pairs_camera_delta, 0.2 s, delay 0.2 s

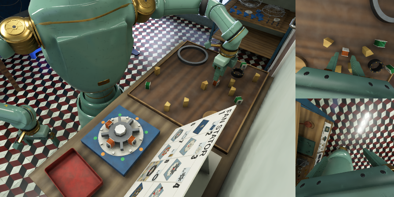R -478 205 911, -1 66 76, -100 -2 0, 110. L 320 -103 895, -1 66 75, 69 -54 48, 38. Base. Camera 1491, 1 -66 -75

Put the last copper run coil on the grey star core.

R: position x=+0 y=+0 z=+0 | L: position x=-1 y=+2 z=+5 rotation rx=+0.0 ry=+0.0 rz=+0.0 | base forward=+0 left=+0 turn_left=+0.0
